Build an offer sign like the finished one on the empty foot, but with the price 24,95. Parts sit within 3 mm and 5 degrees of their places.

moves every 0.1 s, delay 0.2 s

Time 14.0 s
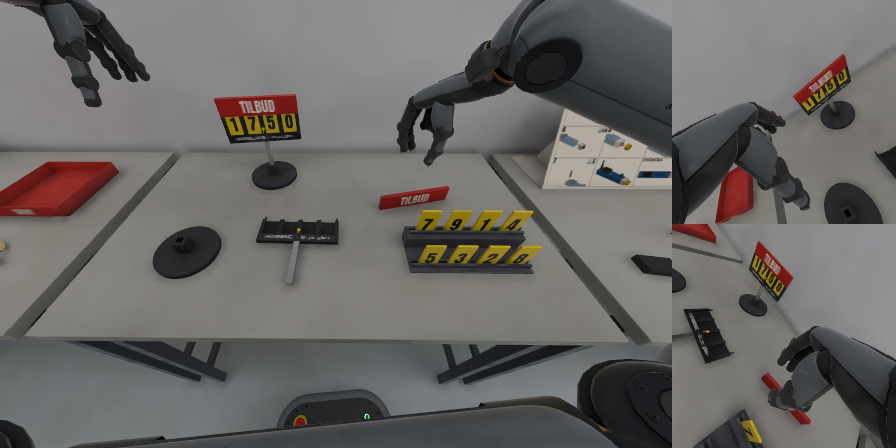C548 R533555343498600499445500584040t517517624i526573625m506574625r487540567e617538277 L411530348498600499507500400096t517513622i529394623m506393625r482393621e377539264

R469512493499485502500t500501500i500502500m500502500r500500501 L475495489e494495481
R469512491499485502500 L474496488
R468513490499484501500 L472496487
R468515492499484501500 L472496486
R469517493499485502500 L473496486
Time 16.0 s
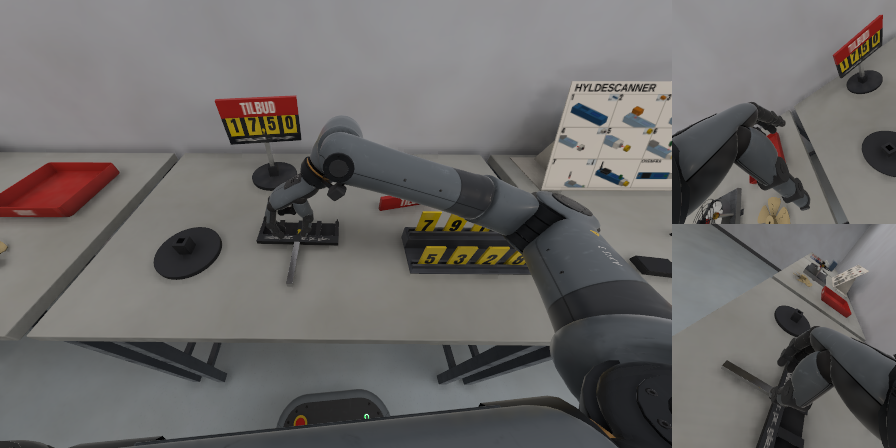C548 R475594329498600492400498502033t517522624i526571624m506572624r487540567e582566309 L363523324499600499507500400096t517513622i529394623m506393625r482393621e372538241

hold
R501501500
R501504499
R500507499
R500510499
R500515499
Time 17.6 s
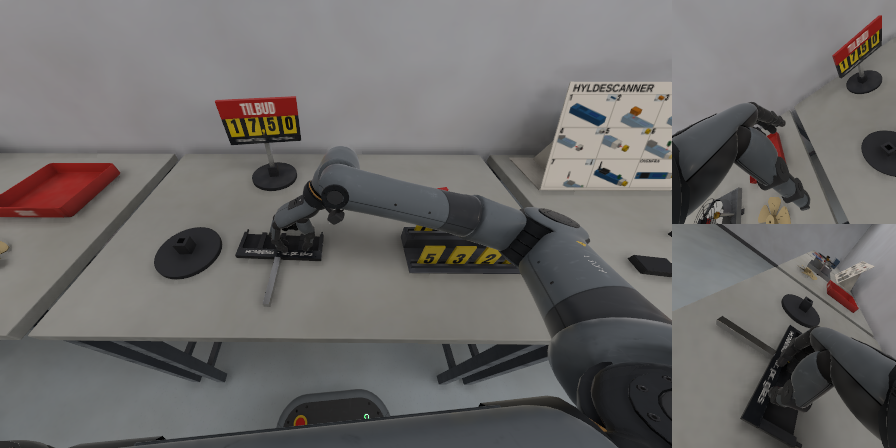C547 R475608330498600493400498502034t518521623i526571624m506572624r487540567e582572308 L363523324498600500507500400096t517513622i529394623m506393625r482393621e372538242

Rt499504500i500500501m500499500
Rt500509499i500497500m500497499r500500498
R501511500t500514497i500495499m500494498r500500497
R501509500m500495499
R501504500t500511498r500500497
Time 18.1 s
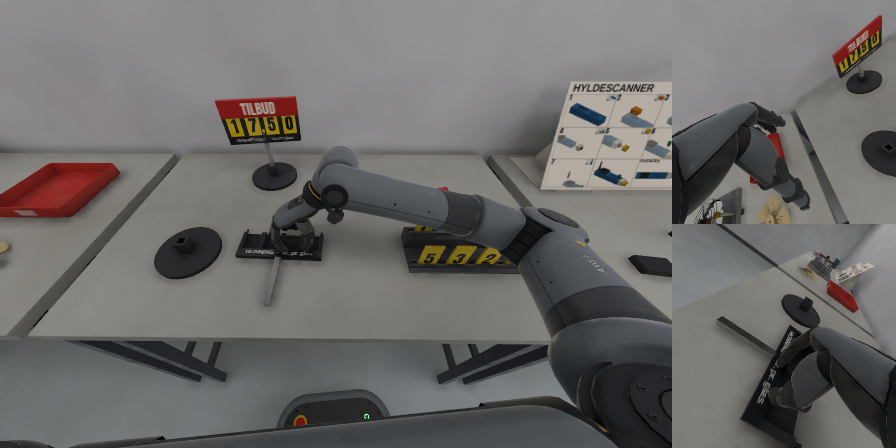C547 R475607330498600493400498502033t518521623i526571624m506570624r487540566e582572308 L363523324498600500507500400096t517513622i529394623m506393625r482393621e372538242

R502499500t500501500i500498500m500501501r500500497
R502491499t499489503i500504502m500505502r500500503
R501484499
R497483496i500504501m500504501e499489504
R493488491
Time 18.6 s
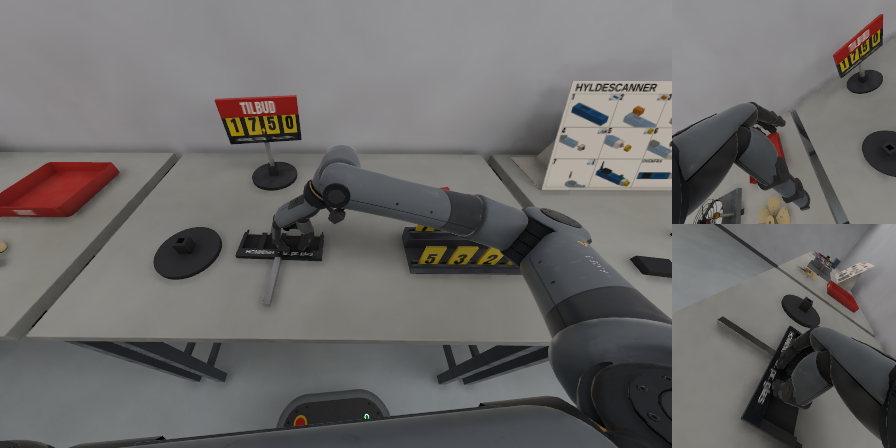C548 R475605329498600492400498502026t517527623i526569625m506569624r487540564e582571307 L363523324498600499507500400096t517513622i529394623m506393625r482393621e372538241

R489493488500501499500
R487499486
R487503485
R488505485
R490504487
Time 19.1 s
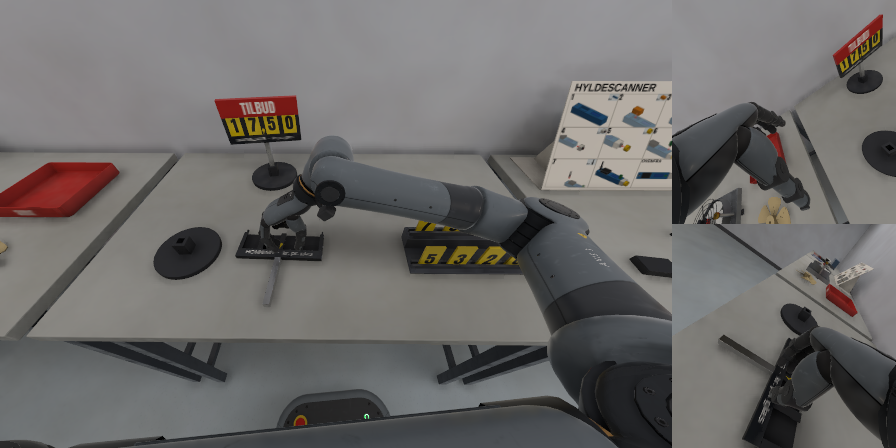C548 R470601324499600492400499503034t517522624i526572625m506572625r487540566e579569309 L363523324498600499507500400096t517513622i529394623m506393625r482393621e372538241

R492503490
R494502493
R496501495
R498500497
hold
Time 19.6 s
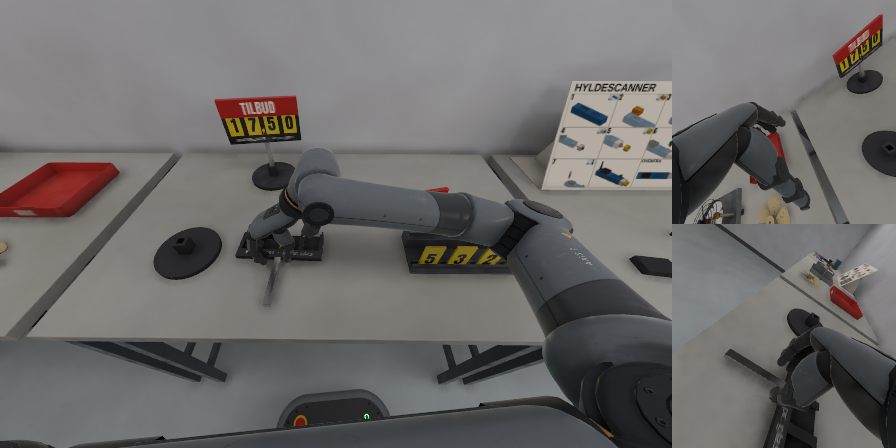C548 R466603318499600492400499503034t517522624i526572625m506572625r487540566e576570310 L363523324498600499507500400096t517513622i529394623m506393625r482393621e372538241

hold
R500501500
R500502501
R500504501500501501500
R500508501
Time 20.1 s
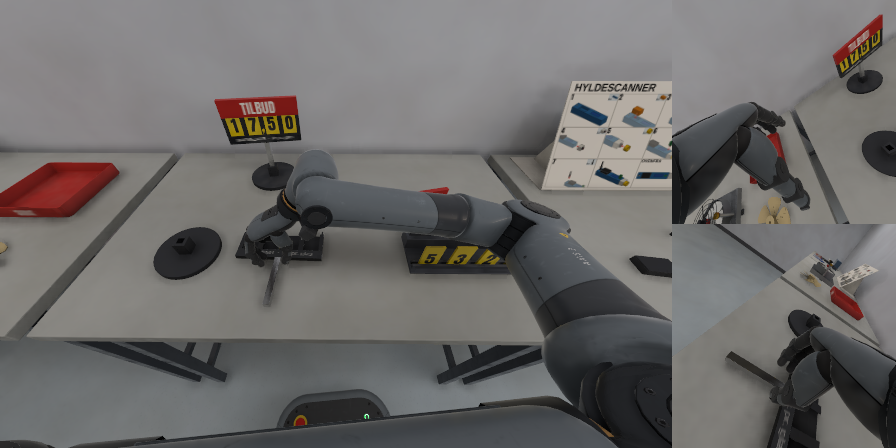C548 R465603318499600492400499503034t517522624i526572625m506572625r487540566e576571310 L363523324498600499507500400096t517513622i529394623m506393625r482393621e372538241

R500510501
R500511502
R500511502
R500509501
R500506500
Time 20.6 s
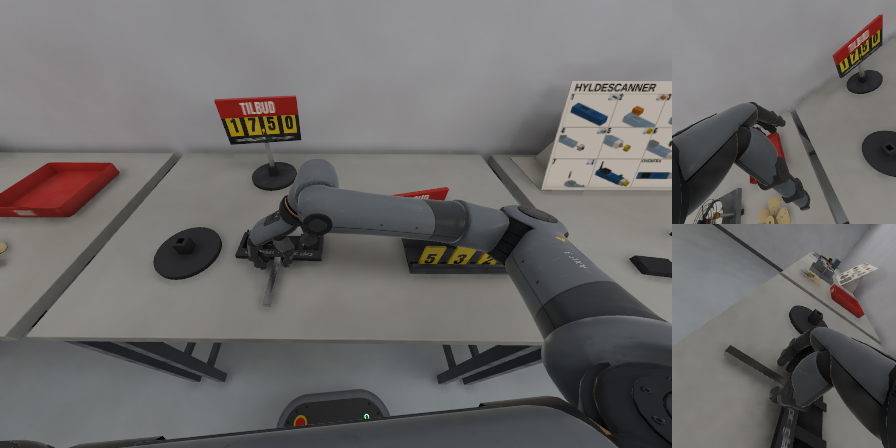C548 R465609318498600492400498504034t517522624i526572625m506572625r487540566e576573309 L363523324498600499507500400096t517513622i529394623m506393625r482393621e372538241

hold
hold
Rt500504500i500496500m500497500
Rt500507500i499494500m500495500
Ri499494500m500495500
Rt500506500i499493500m500495500
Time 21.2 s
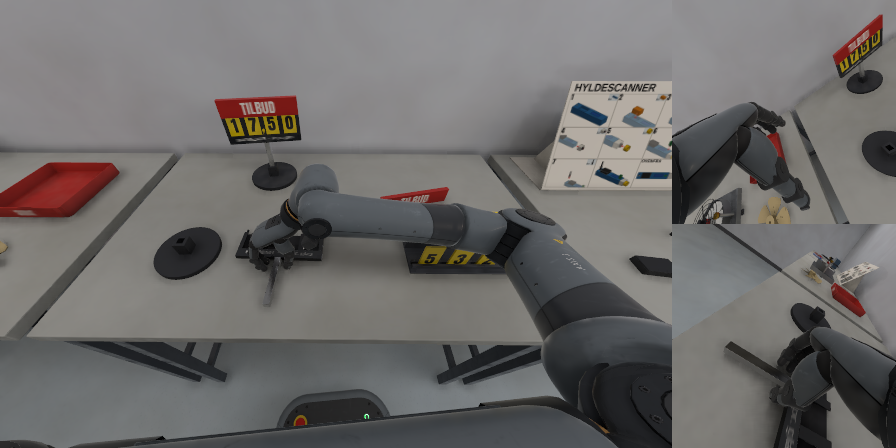C548 R465610319498600492400498504031t517523624i526570625m506571625r487540566e576574309 L363523324498600499507500400096t517513622i529394623m506393625r482393621e372538241

Rt500505500i499493500m500495500
Rt500505500i499493500m500495500
Rt500505499i499493499m500495500
Rt500505499i499493499m500495500
Rt500500499i500498499m500495500
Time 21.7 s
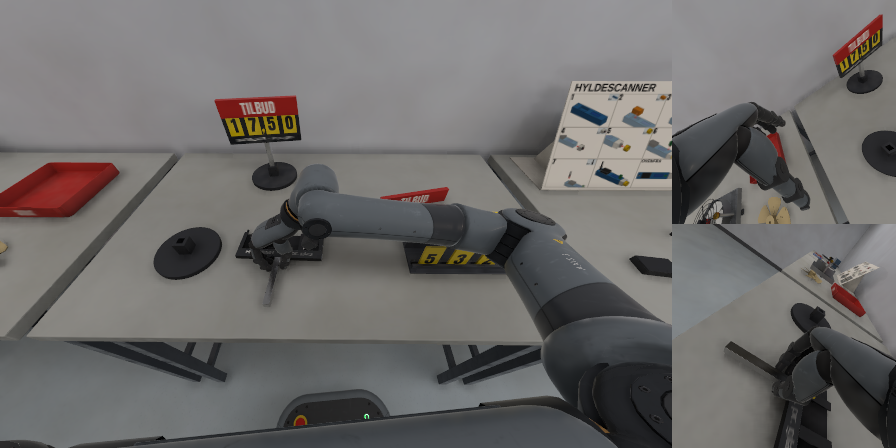C548 R465610319498600492400498504013t517532624i525560625m506563624r487540566e576574309 L363523324498600499507500400096t517513622i529394623m506393625r482393621e372538241

Rm500498500
Rt502514496i499492497m500495498r500500499
Rt504528490i499486495m500490495r500500497
Rt505537483i498481492m500485492
Rr500500497
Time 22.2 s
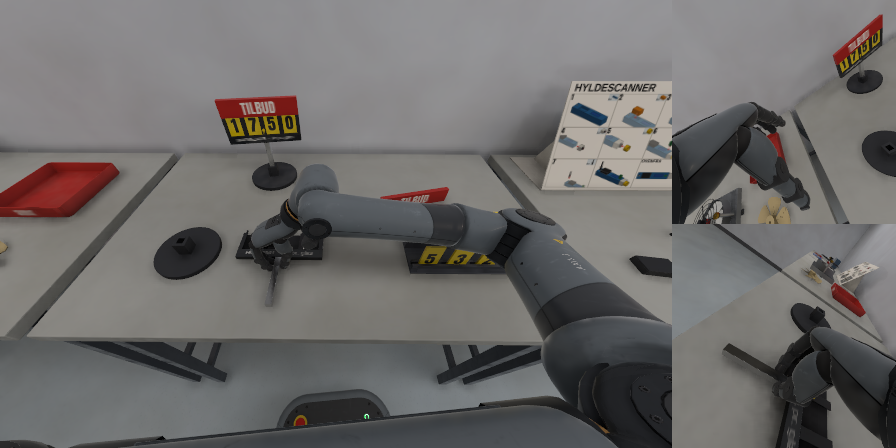C548 R465610319498600492400498504010t516532623i524558625m506559624r487540566e576574309 L363523324498600499507500400096t517513622i529394623m506393625r482393621e372538241

R500498500i498481492m500485492r500500497
R500496500
R500493500t506534484r500500497
R499490501
R499487501r500500497
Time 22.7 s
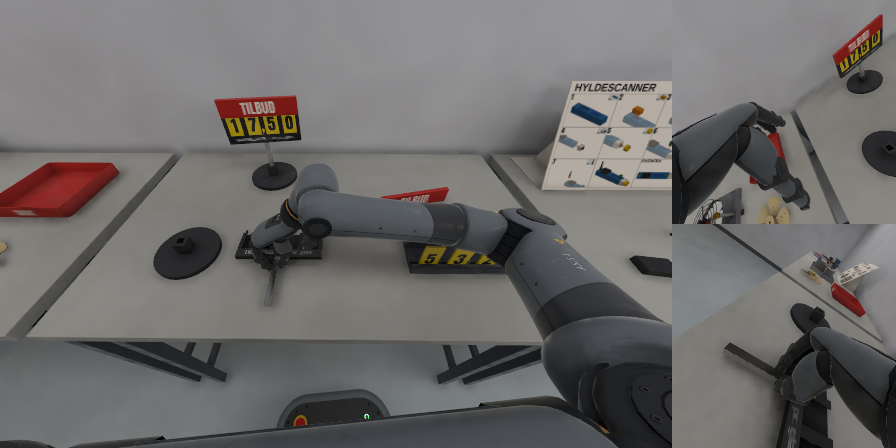C548 R465609318498600492400498504008t516534623i524558625m506559624r487540561e576573309 L363523324498600499507500400096t517513622i529394623m506393625r482393621e372538241

R498484500
R498484500
R498486500i498480491r500501499
R498488501
R499490501
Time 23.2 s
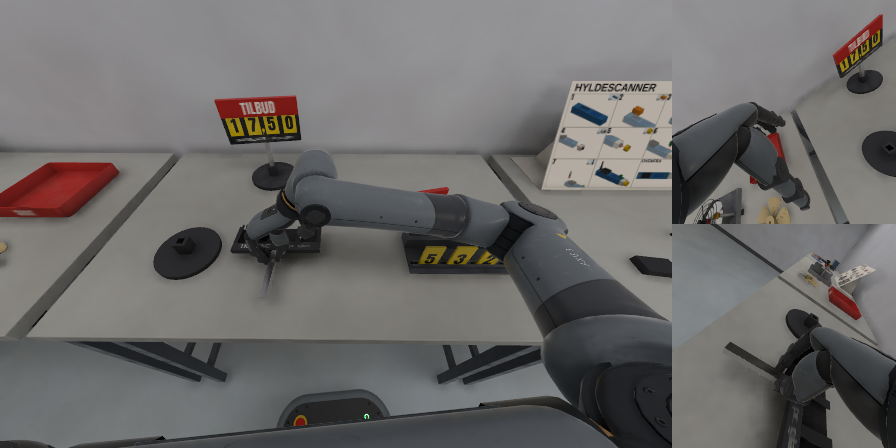C548 R464602319498600492400498504008t516534623i524558625m506559624r487540558e575570311 L363523324498600499507500400096t517513622i529394623m506393625r482393621e372538241

R500493500r500501499
R500495499
hold
hold
R500499500
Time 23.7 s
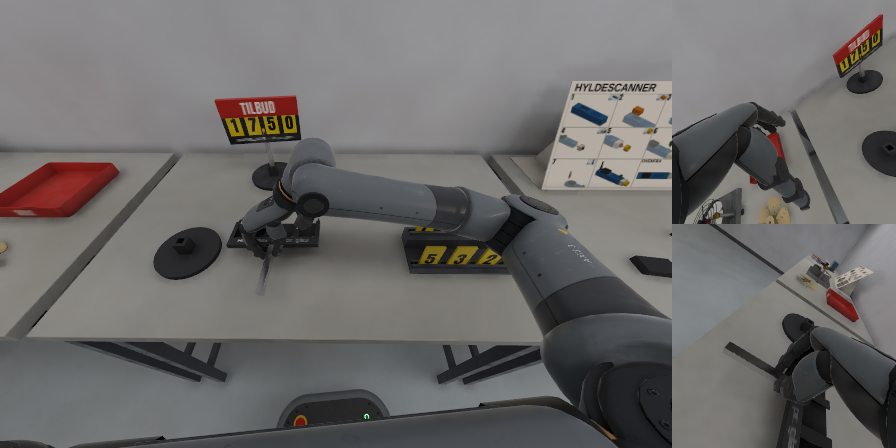C548 R464598319498600492400498504008t516534623i524558625m506559624r487542557e574569311 L363523324498600499507500400096t517513622i529394623m506393625r482393621e372538241

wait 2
R499498500502500500500
R497497500503500500500
R495495499504500500500
R493493499506500500500
R491493500509500501500
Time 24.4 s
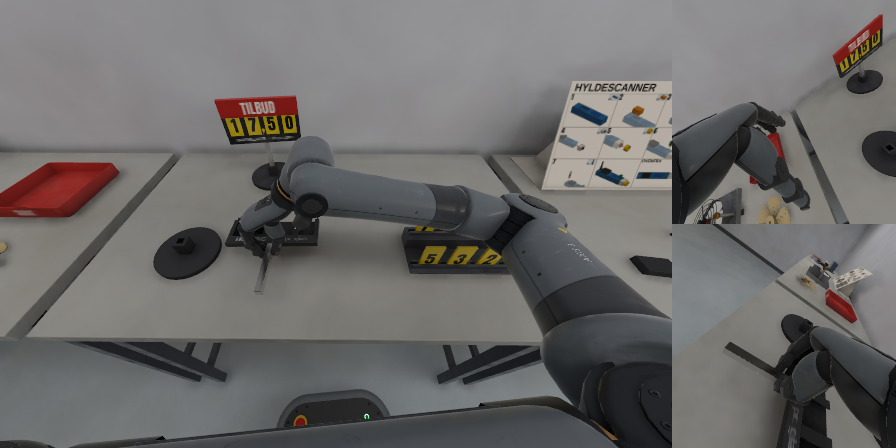C548 R463597319498600494400498504008t516534623i524558625m506559624r487542557e573568312 L363523324498600499507500400096t517513622i529394623m506393625r482393621e372538241

R490493499510500501500
R489492499511499500500
R488491500511499500500
R486491501512500500500
R486491501512500500500
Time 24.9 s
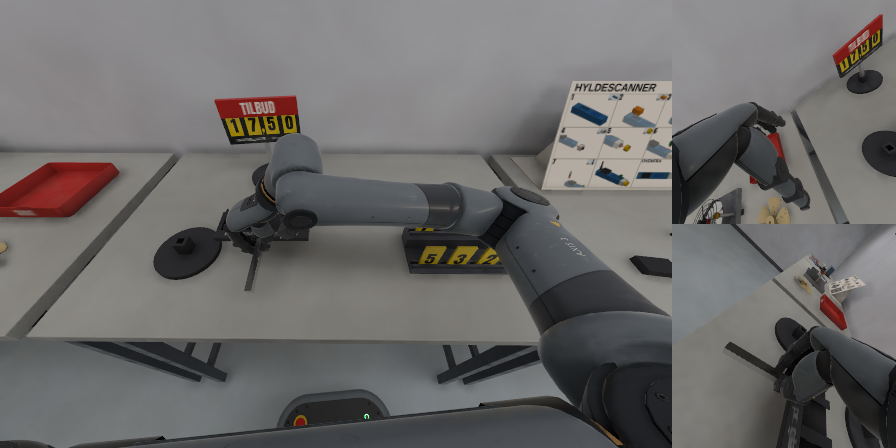C548 R457594320497599512400497503008t516534623i524558625m506559624r487542557e568565314 L363523324498600499507500400096t517513622i529394623m506393625r482393621e372538241

R486491501512500501500
R486491501512500501500
R487492500512499500500
R487491500512499500500t507534484m500484491r500501500
R486491500511500501500
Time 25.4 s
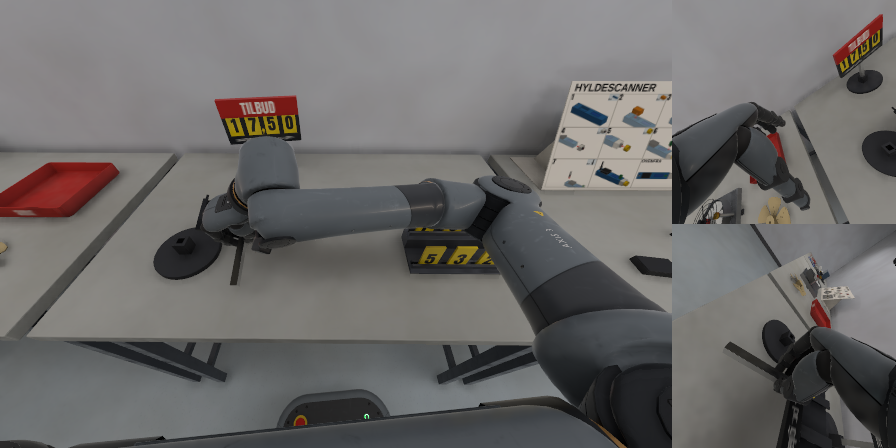C548 R449589321497594533400496502008t516534623i524558625m506559624r487542557e561561316 L363523324498600499507500400096t517513622i529394623m506393625r482393621e372538241

R486491500511500501500
R487492499512499500500
R487491499512499500500
R488491500512500500500
R488491501512500501500
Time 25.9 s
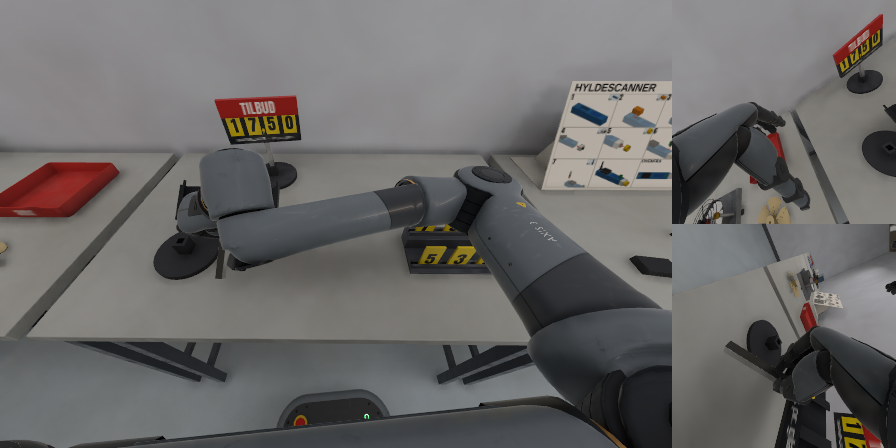C548 R442585322496585553400496500008t517534623i524558625m506559624r486543557e552558317 L363523324498600499507499400096t517513622i529394623m506393625r482393621e372538241

R487492500512499501500
R486492500511500500500e485490500
R486491500511500500500
R487491500512499500500
R487493501512499500500
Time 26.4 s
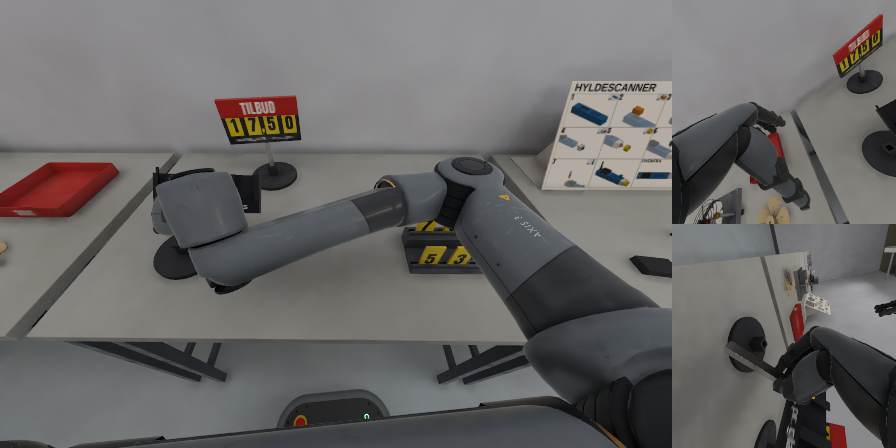C548 R434580324496571570400495499008t517534623i524558625m506559624r486543557e544553317 L363523324498600499507499400096t517513622i529394623m506393625r482393621e372538241

R487493502512500501500
R488495502512500501500
R488497501512500500500
R487497500511499500500
R486498500511499500500
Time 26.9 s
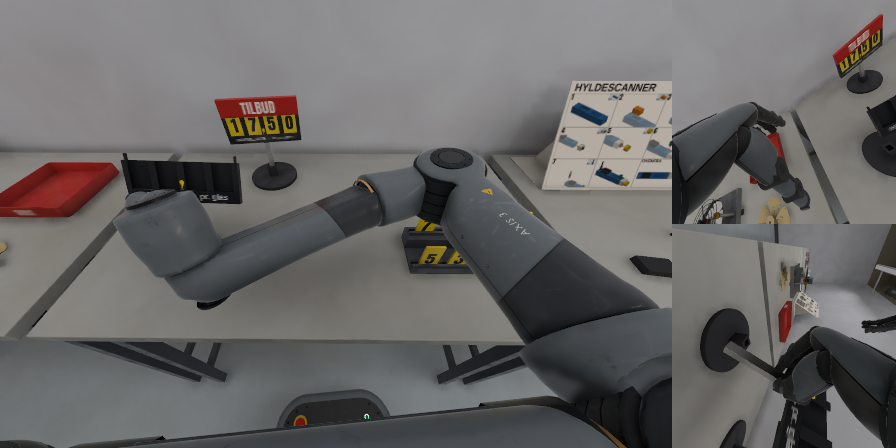C548 R427576325495554584400495497008t517534623i524558625m506558624r486543557e536550316 L363523324498600499507500400096t517513622i529394623m506393625r482393621e372538241

R487498502512500501500
R488498502512500501500
R487500501512500500500
R487502501512500500500
R487504501511499500500e486497495
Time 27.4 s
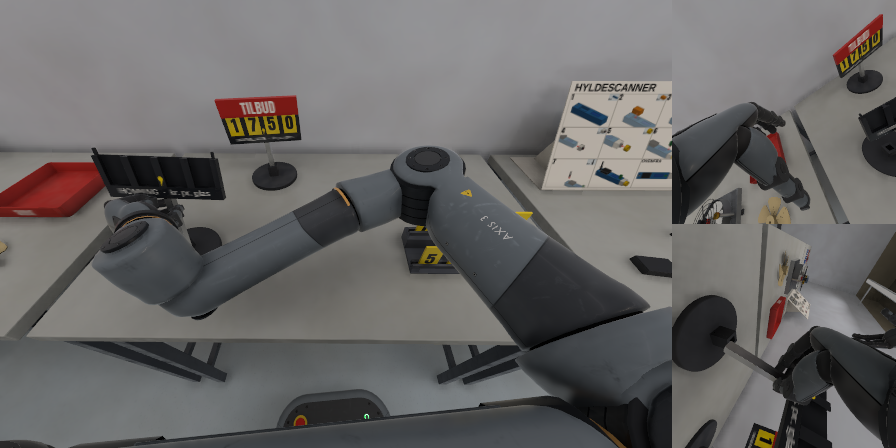C548 R420574327495534594400496496008t517534623i524558625m506558624r486543557e528549313 L363523324498600499507500400096t517513622i529394623m506393625r482393621e372538241

R487504502511499500500
R488504503511500500500
R490504503510500500500t505534484
R492503502508500500500
R494502501507500501500
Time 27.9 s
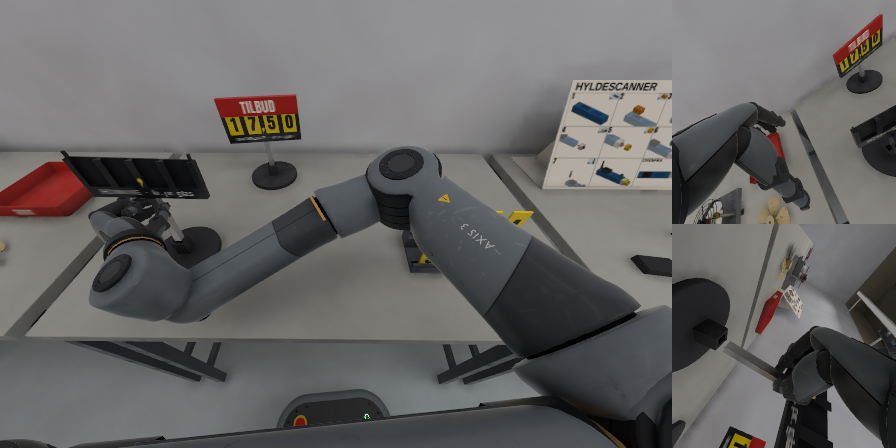C548 R412575329495513599400497495008t517534623i524558625m506558624r486543557e520549310 L363523324498600499507499400096t517513622i529394623m506393625r482393621e372537241

R496501500505499501500
R498501500
R499500500501500500500
hold
hold
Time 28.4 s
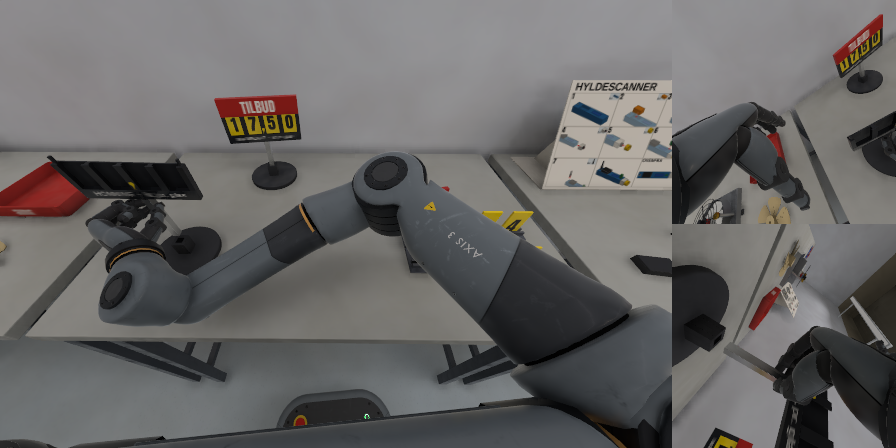C548 R410576329494504600400497494008t517534623i524558625m506558624r486543557e518549309 L363523324498600499507500400096t517513622i529394623m506393625r482393621e372537241

R500500500499500499500
hold
R500501499499500499500
R500502498498500499500
R500503498497500498500
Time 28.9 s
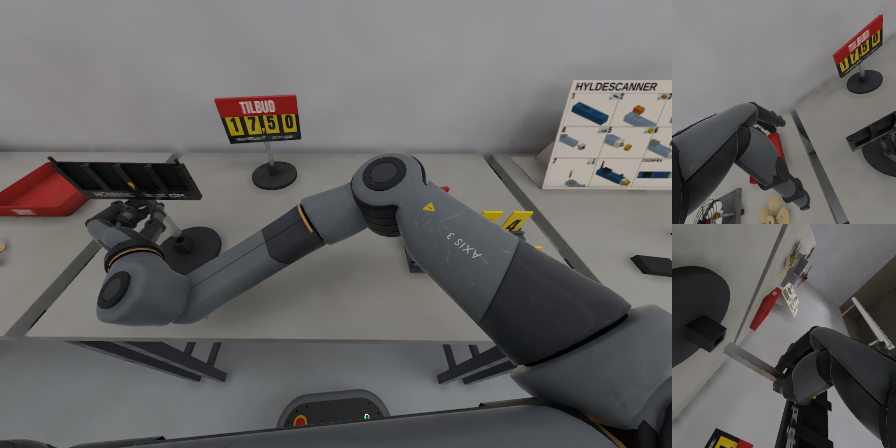C548 R409577329494505600400498494008t517534623i524558625m506558624r486543557e518549309 L363523324498600499507500400096t517513622i529394623m506393625r482393621e372537241

R500503499
R500502499498500499500
hold
R501500500
hold
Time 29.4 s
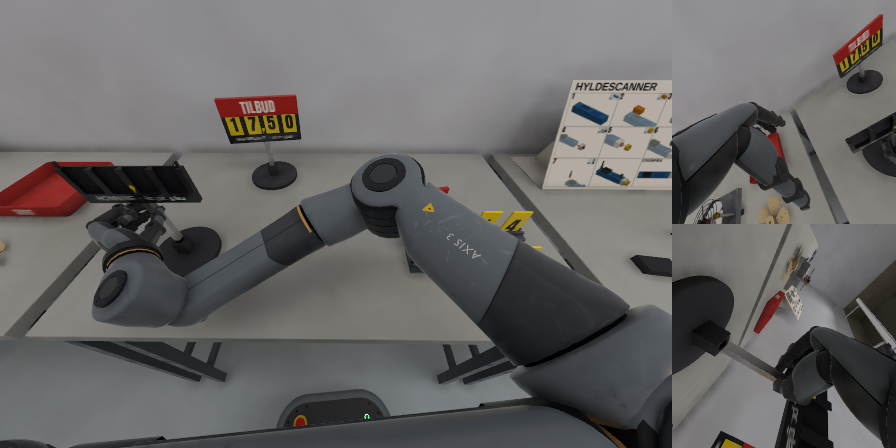C548 R409578329494509599400500494008t517534623i524558625m506558624r486543557e517550309 L363523324498600499507500400096t517513622i529394623m506393625r482393621e372537241

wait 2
R500500499
R500501499
R500502499
R500502500
R500503500
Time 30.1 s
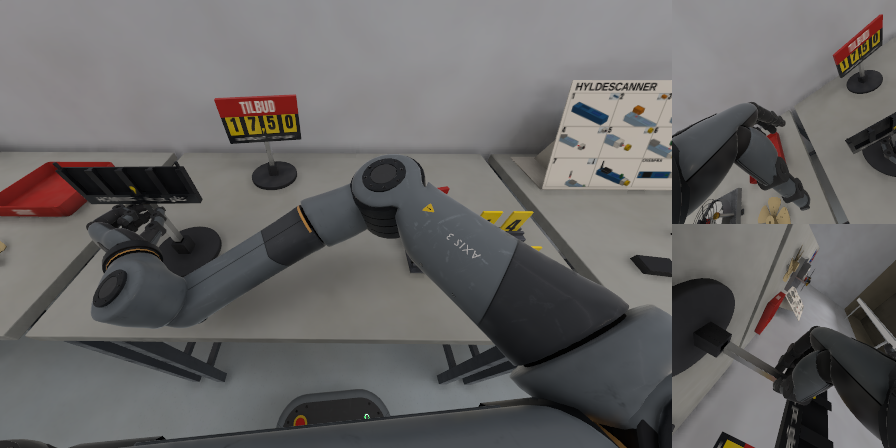C548 R409579329494509599400500494008t517534623i524558625m506558624r486543557e517550309 L363523324498600499507500400096t517513622i529394623m506393625r482393621e372537241

R501504499
R501504499
R500504500e499498499
R500504500
R500504499e497494499
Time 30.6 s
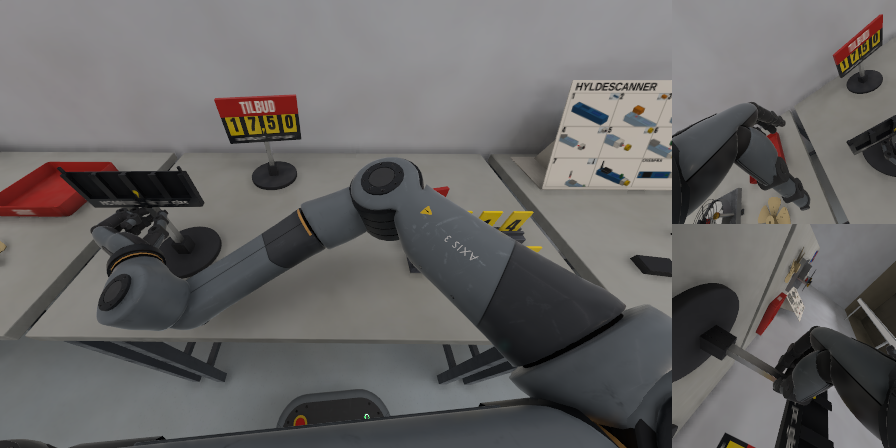C548 R409581328494509599400500494008t517534623i524558625m506558624r486543557e517551308 L363523324498600499507500400096t517513622i529394623m506393625r482393621e372537241

R500504499
hold
hold
hold
R500501499
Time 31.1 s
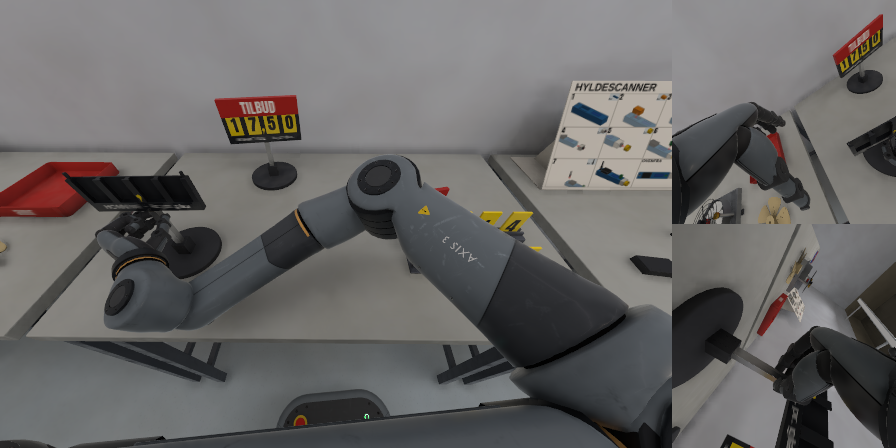C548 R409583328494509599400500494008t517534623i524558625m506558624r486543557e516550308 L363523324498600499507500400096t517513622i529394623m506393625r482393621e372537241

R500503499
R500505500
R500506500
R500506500
R500505500
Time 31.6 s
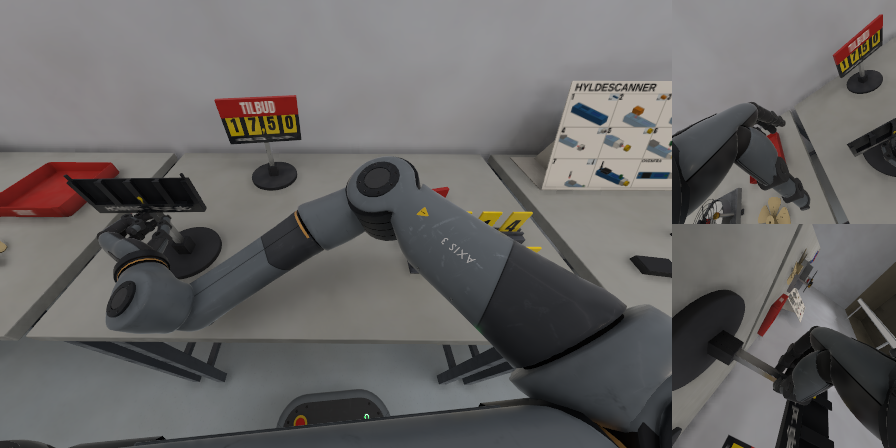C548 R409585328494509599400500494008t517534623i524558625m506558624r486543557e516551308 L363523324498600499507500400096t517513622i529394623m506393625r482393621e372537241

R500504500
R500504500
R501503500
R501503500
R501502500t504533484
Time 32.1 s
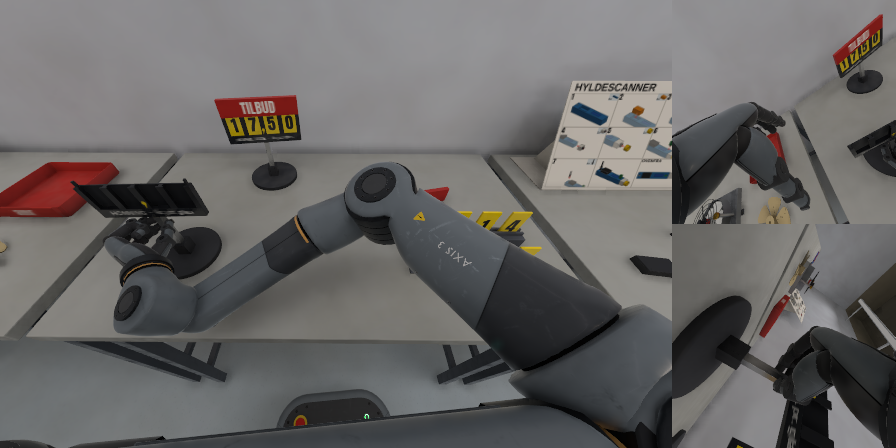C548 R409588329494509599400500494008t516534623i524558625m506558624r486543557e516553308 L363523324498600499507500400096t517513622i529394623m506393625r482393621e372537241

R500502500
hold
hold
hold
R501501500t504526490i499485494m500488494
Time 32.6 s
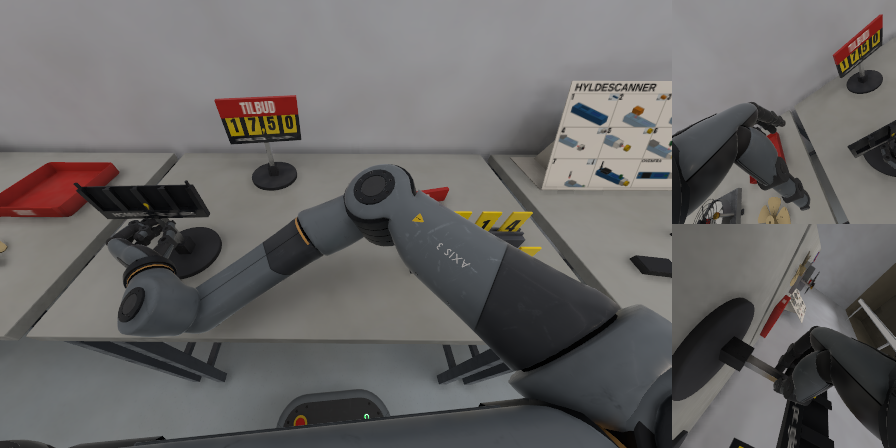C548 R409589329494509599400500494008t516534623i524558625m506559624r486543557e516553308 L363523324498600499507500400096t517513622i529394623m506393625r482393621e372537241

Rt501509497i500495498m500496498
Rt500499500i500501500m500501500
Rt500499500i500501500m500501500
Rt500499500i500502500m500502500
Rt500499500i500502500m500502500
Rt501495500i501507500m500506500r500499501
Rt501489500i501511500m500511500r500499505
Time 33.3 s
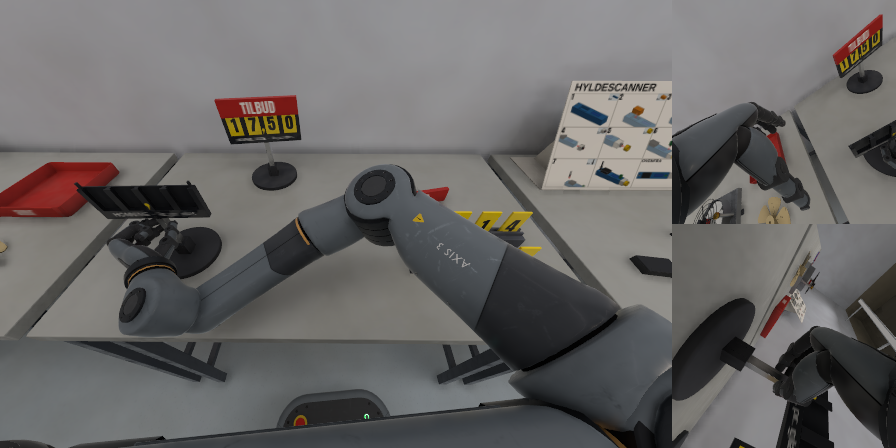C548 R409589329494509599400500494013t515531623i525561625m506561624r486543557e516553308 L363523324498600499507500400096t517513622i529394623m506393625r482393621e372537241

Rt501488500i501513500m500513500r500497507
Rm500509500r500498507
Rr500499505
Rr500500503
hold
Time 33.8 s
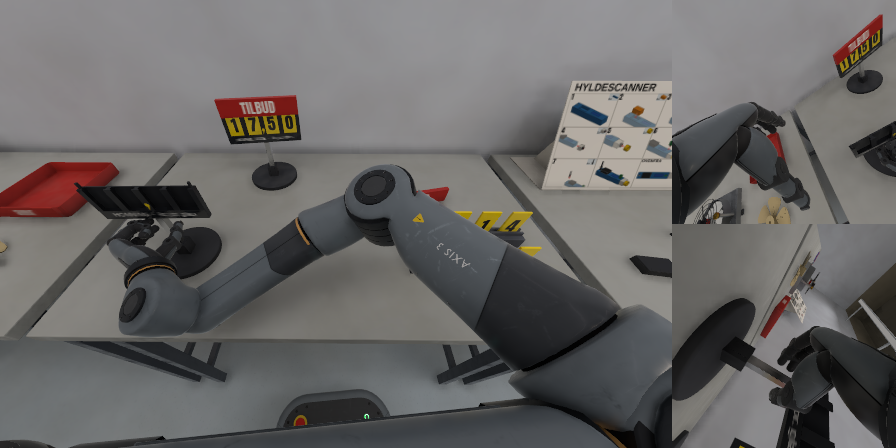C548 R409589329494509599400500494039t516519623i526575625m506575624r487540565e516553308 L363523324498600499507500400096t517513622i529394623m506393625r482393621e372537241

Rr500500501
hold
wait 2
R501499494
R502499486
R503499476e495498497
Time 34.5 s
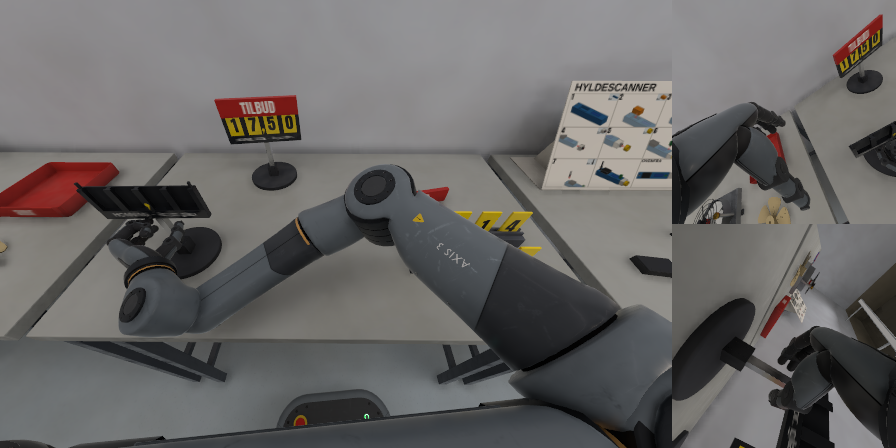C548 R409589328495509599400500494040t516518623i526575625m506575624r487540566e516553307 L363523324498600499507500400096t517513622i529394623m506393625r482393621e372537241

R505498469499500500500
R517493470494501500500
R530488477489502501500
R539486493485502501500e533497517
R542485506482502501500
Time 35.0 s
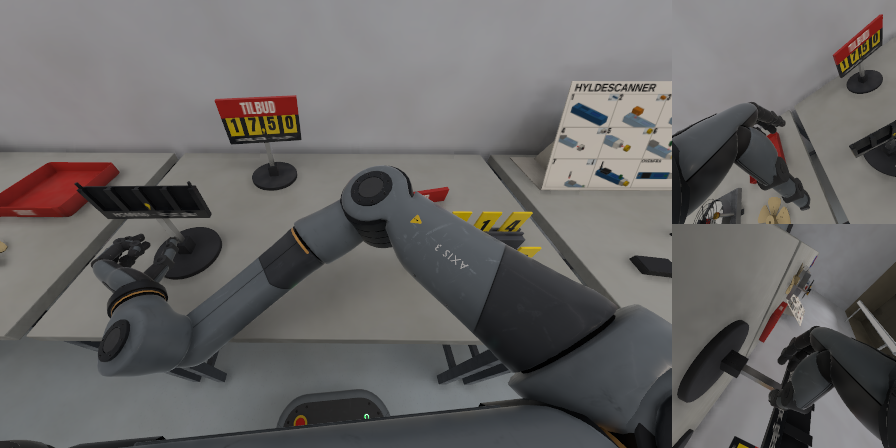C548 R415587314495515599400500495040t516518623i526575625m506575624r487540566e519553309 L363523324499600499507500400096t517513622i529394623m506393625r482393621e372538241

R543486510481502501500
R543486510481503500500
R544485510482503500500e549500509
R544485510482503501500
R545485511481503501500
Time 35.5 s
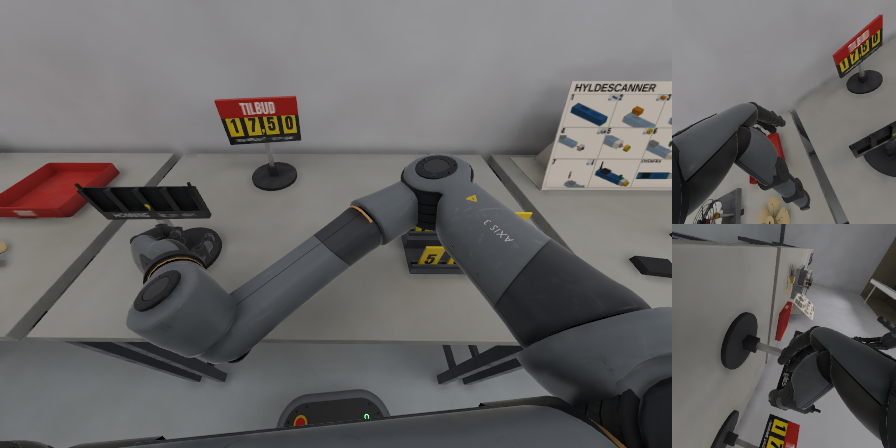C548 R438581316497547588400497498040t516518623i526575625m506575624r487540566e544554317 L363524324498600499507500400096t517513622i529394623m506393625r482393621e372538241

R545486511481502501500
R545486513482503501500
R546486516482504501500e552497490
R549487518482505501500
R552488519483507502500
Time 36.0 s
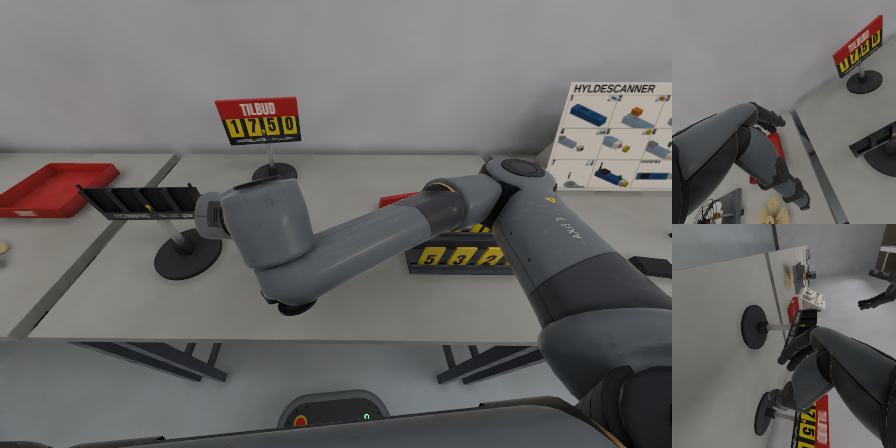C548 R462574321499574567400495504040t516518623i526575625m506575624r487540566e573555314 L363524324498600499507500400096t517513622i529394623m506393625r482393621e372538241

R552488520485508503500
R550489520486508503500
R548488521486509502500
R548488522487510502500e534490472
R549489521487509503500
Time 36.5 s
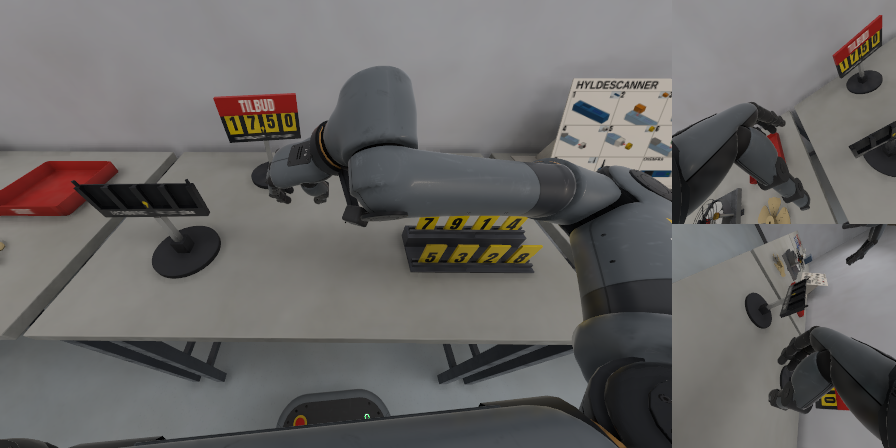C548 R490566330502590543402493518040t516518623i526575625m506575624r487540566e598552301 L363522324498600499507500400096t517513622i529394623m506393625r482393621e372536241

R551491521487509503500
R553493520488509502500
R552492520489510502500
R550492516490510502500
R550491512491510502500
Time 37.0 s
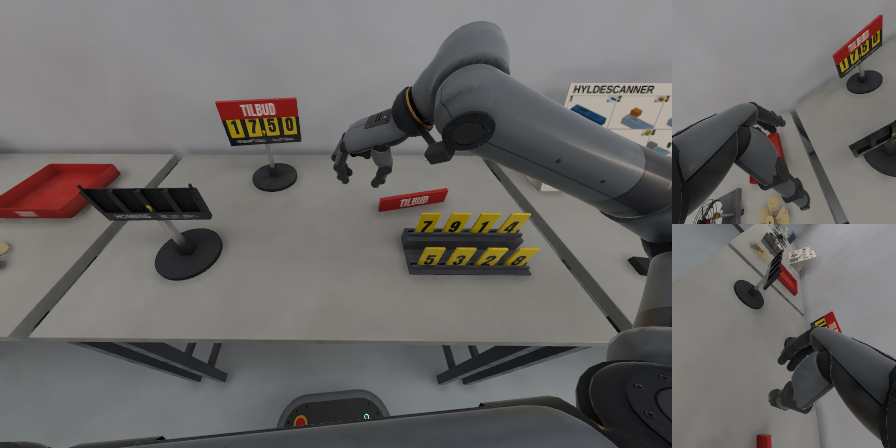C548 R517564340502598520407494536040t516518623i526575625m506575624r487540566e613550285 L363524324498600499507500400096t517513622i529394623m506393625r482393621e372539241

R552490509493511501500
R555490507495512501500
R555491504497512501500e512474459
R553492500498512500500
R541493496499510499500
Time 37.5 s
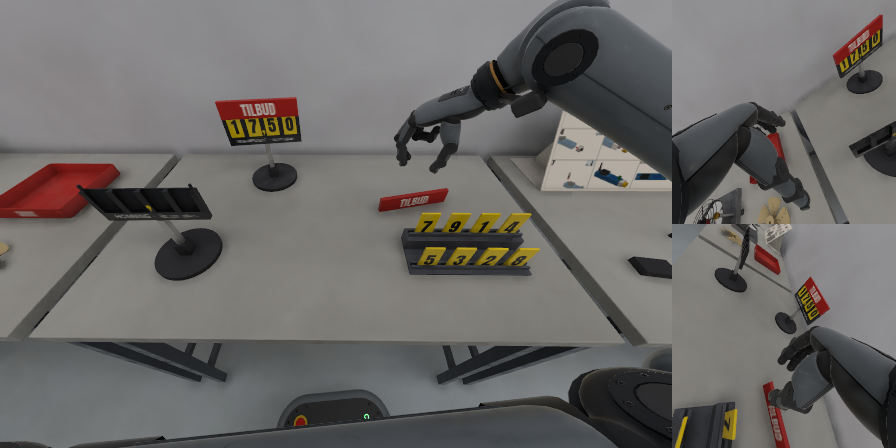C548 R546558345500600506417497555040t516518623i526575625m506575624r487540566e621540266 L363524324498600499507499400096t517513622i529394623m506393625r482393621e372538241

R528495495499507499500
R522497496500506499500e479440462
R522496496500507499500
R533494495500509500500
R547493492500512500500
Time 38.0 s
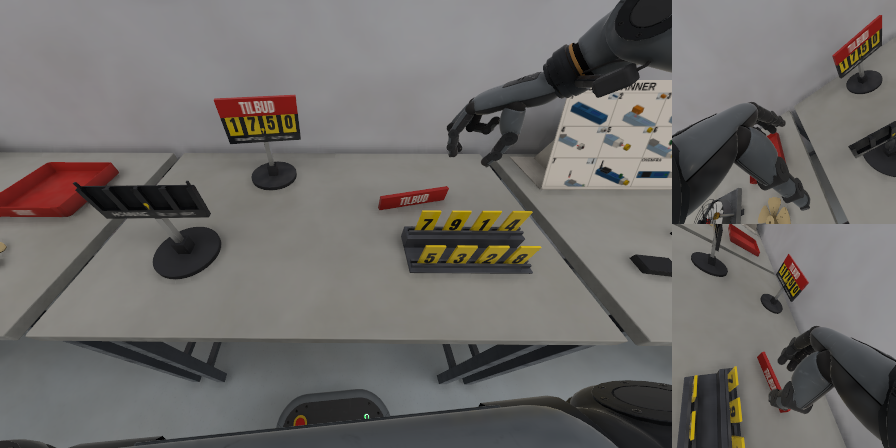C548 R565554343502600505427498568040t516518623i526575625m506575624r487540566e615513245 L363523324498600499508500400096t517513622i529394623m506393625r482393621e372537241

R554492491501513500500e491489471
R555493490500513500500e499502477
R553494492499513500500e503508483
R551494494499514500500e504509488
R551494494499514499500
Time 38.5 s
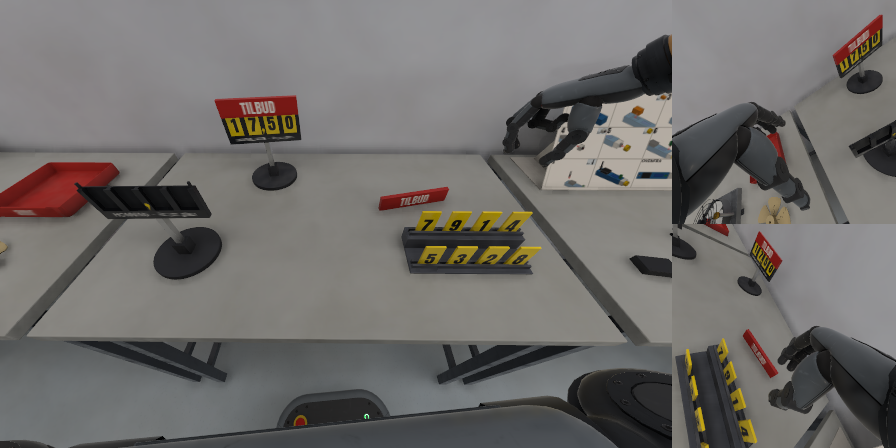C548 R590551339502600506444496583040t516518623i526575625m506575624r487540566e611509231 L363523324498600499507500400096t517513622i529394623m506393625r482393621e372537241

R552493493499513499500
R553493493499513500500e503505496
R552495494499513500500
R547497495498512500500
R538498496498510500500
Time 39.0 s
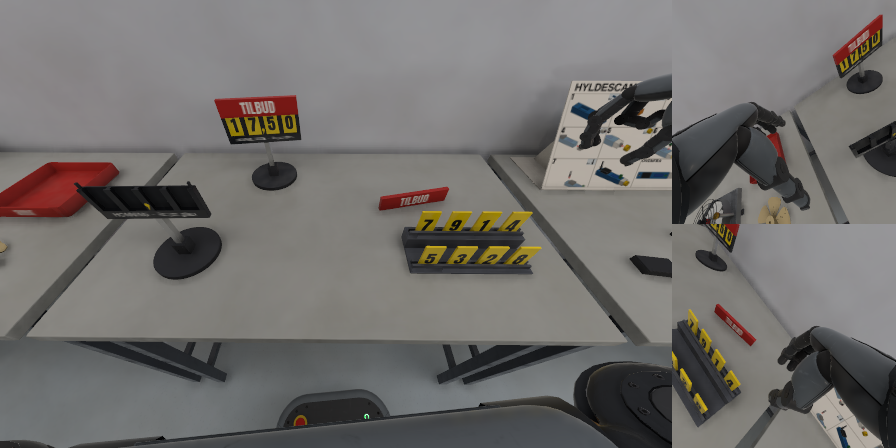C548 R619547335502600504467497594040t516518623i526575625m506575624r487540566e612511227 L363524324498600499507500400096t517513622i529394623m506393625r482393621e372537241

R527498497499507500500
R518499497500504499500
R509499498500502499500
hold
hold
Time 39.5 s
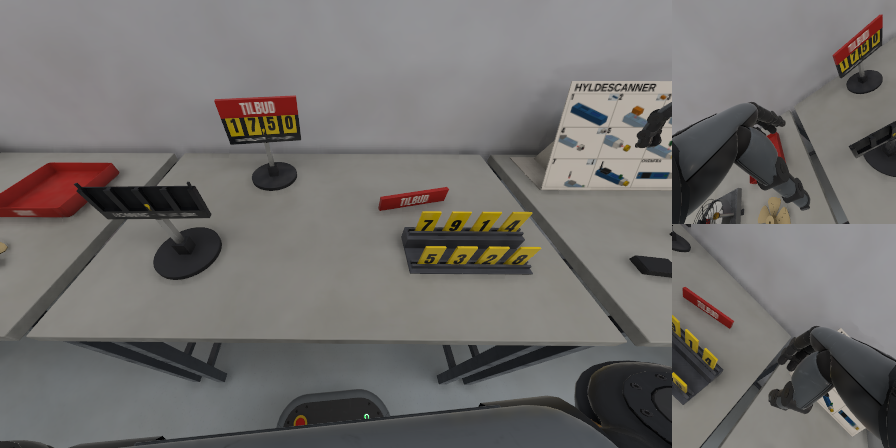C548 R635546333502600502481498598040t516518623i526575625m506575624r487540566e613511229 L363523324498600499507500400096t517513622i529394623m506393625r482393621e372537241

R500500500
hold
B500500499
B500500494
B500500486
B499500476
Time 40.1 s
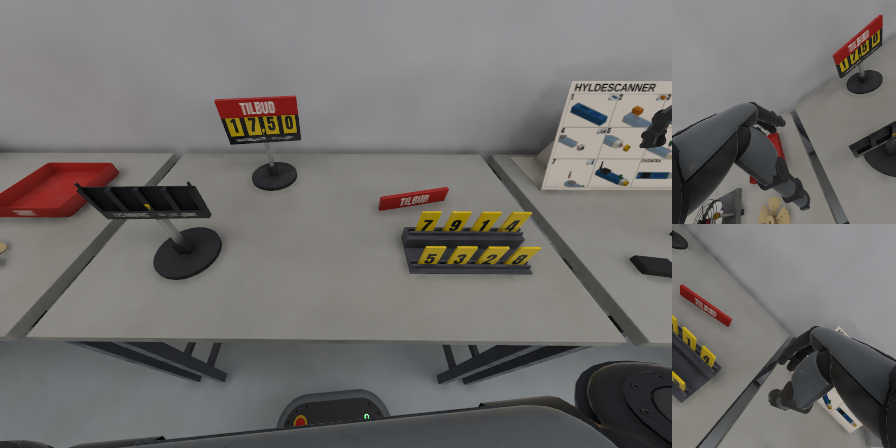C548 R636546333503600502481499598040t516518623i526575625m506575624r487540566e613511229 L363523324498600499507500400096t517513622i529394623m506393625r482393621e372537241

L501500501 B499500467
R502500499 B499500459
B499500453
L501500500 B498500447
R500500499 L501500500 B498500440
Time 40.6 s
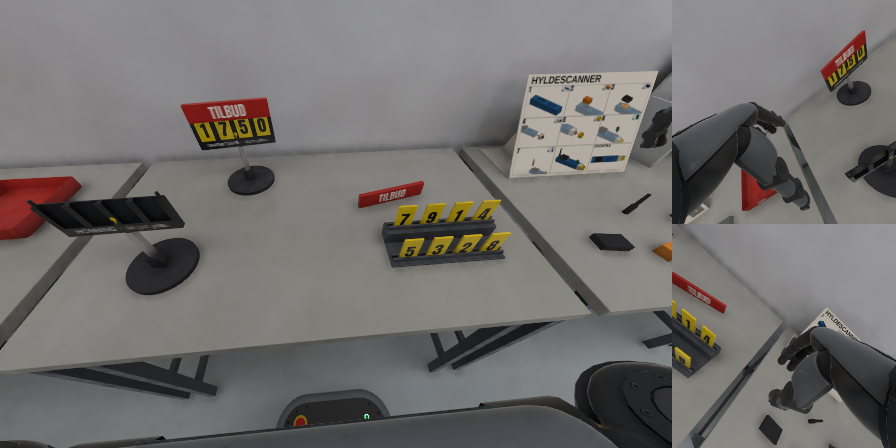C548 R636546333503600502481499598040t516518623i526575625m506575624r487540566e613511229 L363523325498600499507500400096t517513622i529394623m506393625r482393621e372537241

R501500498500501500500 L501500500 B498500434
R501500499 B498500429
B498500426
R500500500 B497500422
B497500420
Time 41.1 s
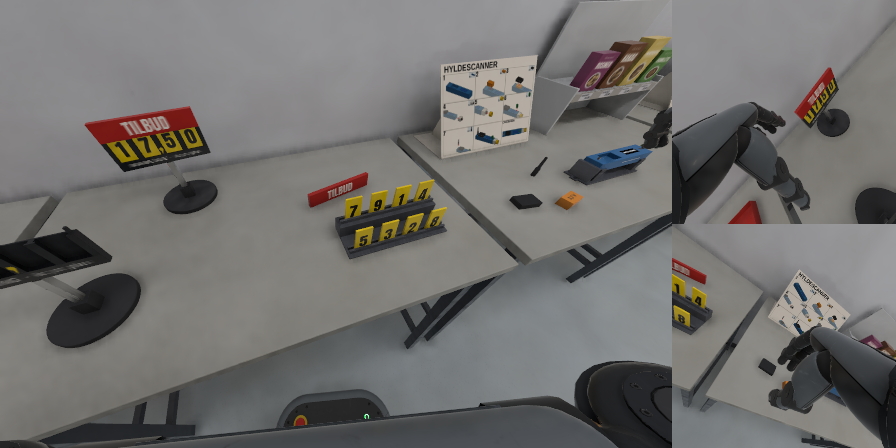C548 R636546333503600502482499598040t516518623i526575625m506575624r487540566e613511228 L363524325498600499507500400096t517513622i529394623m506393625r482393621e372537241

L500499500 B498500418
B498500418
B497500418
B497500421
B498500423
